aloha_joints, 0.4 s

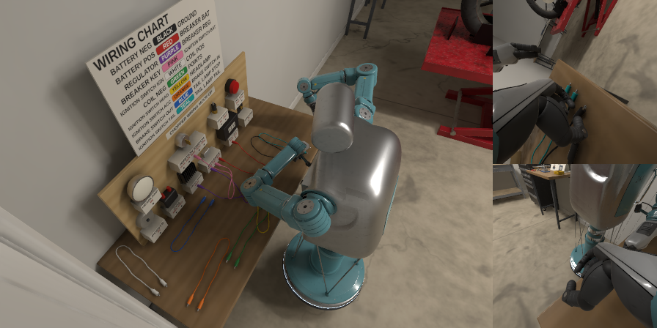R joints 129 87 -130 114 -69 108 104, 250 -451 900, -39 -47 -79, -48 84 -26, 10, tips 18 29 107, 17 65 107, 6 43 74. L joints 71 -11 -93 97 41 -62 8, 304 -226 808, 25 -3 -97, 14 99 0, 11, tips 18 -29 106, 18 -65 107, 6 -44 74. Torso joints 233. Base. Camera 15 678 1927, 35 -52 -78, -87 -49 -6
[1.240, -0.190, -1.620, 1.688, 0.723, -1.076, 0.140, 0.11, 0.018, -0.029, 0.106, 0.018, -0.065, 0.107, 0.006, -0.044, 0.074, 2.248, 1.511, -2.271, 1.983, -1.213, 1.880, 1.819, 0.11, 0.018, 0.029, 0.107, 0.017, 0.065, 0.107, 0.006, 0.043, 0.074, 0.233, 0.000, 0.000, 0.000]

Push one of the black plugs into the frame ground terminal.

[1.350, -0.150, -1.510, 1.803, 0.857, -1.187, 0.218, 0.11, 0.018, -0.029, 0.106, 0.018, -0.065, 0.107, 0.006, -0.044, 0.074, 2.246, 1.509, -2.273, 1.981, -1.213, 1.877, 1.818, 0.11, 0.018, 0.029, 0.107, 0.017, 0.065, 0.107, 0.006, 0.044, 0.074, 0.234, 0.000, 0.000, 0.000]
